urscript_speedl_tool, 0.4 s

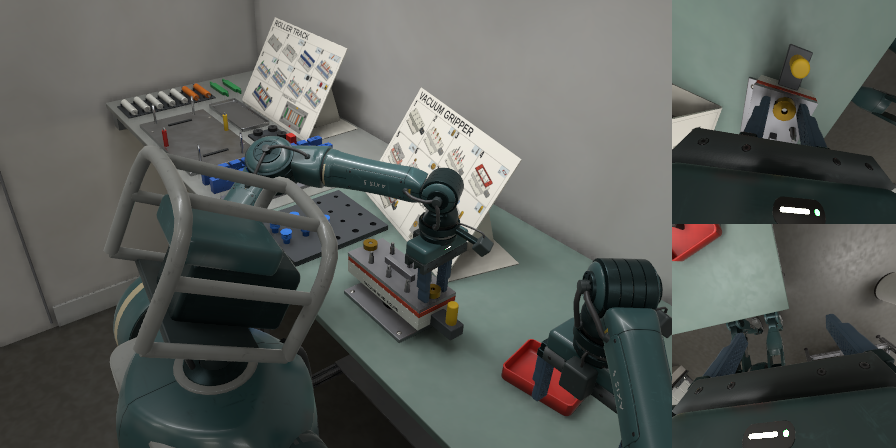R 296 621 512, 0 100 0, 57 0 -82, 110. L 173 721 893, 0 100 0, -77 1 -64, 38. Base. Camera 821, 0 54 84, 100 1 0

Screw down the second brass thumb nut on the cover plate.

speedl(in_tool([0.000, 0.000, 0.000, 0.00, 0.00, 0.00]), a=5) # right
rq_move(0) # right
speedl(in_tool([0.000, 0.000, -0.002, 0.00, 0.00, 0.31]), a=5) # left
rq_move(200) # left
set_base([0.000, 0.000, 0.000])
